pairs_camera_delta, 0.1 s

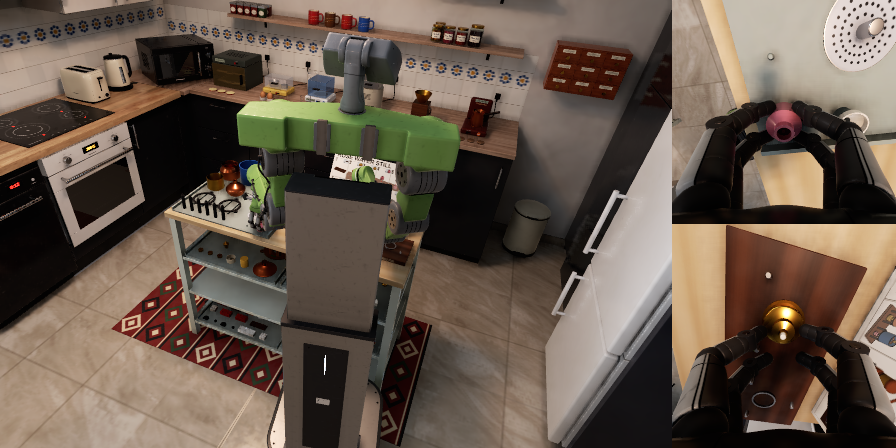R 94 19 1803, -6 82 58, 11 -57 81, 34, tips 19 -25 146, 18 25 146, -18 22 146, -18 -22 146. L -324 8 1832, -6 82 58, 50 -47 72, 16, tips 19 16 146, 18 -17 146, -18 -17 145, -18 17 146. Base. Camera 1109, 6 -82 -58

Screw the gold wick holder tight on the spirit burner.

R: position x=-3 y=-3 z=+5 rotation rx=+1.3 ry=-17.1 rz=-12.1 grip=-2 thumb thumb_x=+0 thumb_y=+1 thumb_z=+0 index index_x=+0 index_y=-1 index_z=+0 middle middle_x=+0 middle_y=+2 middle_z=+1 ring ring_x=+0 ring_y=-1 ring_z=+0 | L: position x=+0 y=+0 z=+0 grip=-15 thumb thumb_x=-1 thumb_y=-8 thumb_z=-3 index index_x=+5 index_y=+13 index_z=-5 middle middle_x=+5 middle_y=+12 middle_z=-4 ring ring_x=+5 ring_y=-14 ring_z=-5 | base forward=+0 left=+0 turn_left=+0.0
